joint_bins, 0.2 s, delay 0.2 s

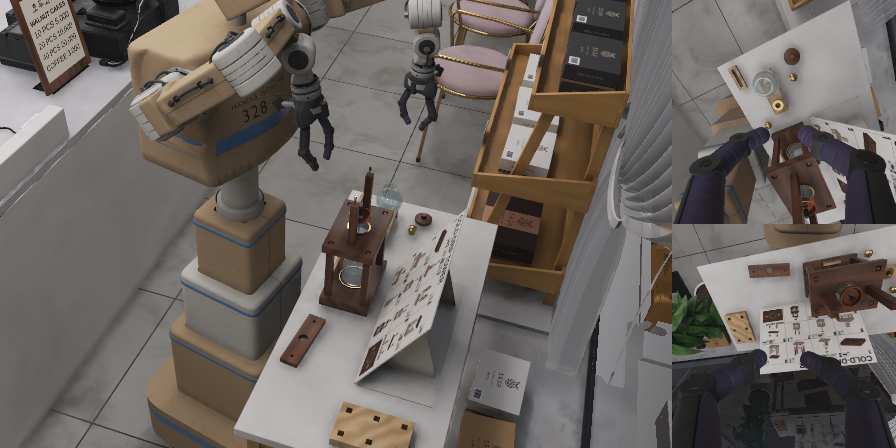R joints 130 8 -84 125 -84 26 120, 288 -93 522, 26 -1 -97, 1 100 -1, 31, tips 0 -24 146, 0 23 146. L joints 113 57 -108 123 -84 10 -35, 321 349 380, 0 0 -100, 98 -18 0, 26, tips 0 22 146, 0 -21 146. Torso joints 647. Base. Camera 916 -1232 1483, -34 67 -66, 87 49 5

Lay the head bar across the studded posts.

127 133 119 142 141 117 124 99 128 118 128 128 138 128 128 128 128 128 128 128 128 54 128 128 128 128 128 128 128 128 128 128
